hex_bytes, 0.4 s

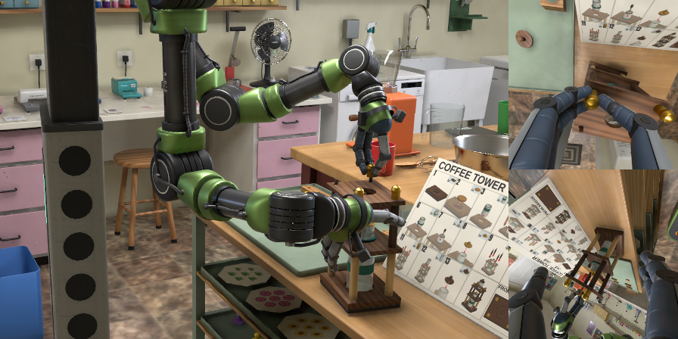R 214 500 1282, 39 62 68, -84 55 -3, 126, tips 0 -75 146, 12 74 147, -12 74 147. L 272 447 1595, 0 100 0, 45 0 -89, 7, tips 0 14 144, 12 -10 145, -12 -11 146. Base. Camera 725, 1 27 96, 100 -2 0

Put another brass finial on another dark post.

80080080080080080000080080080080080080080080080081080285A800800800FFF800800800800800800800800800800800800
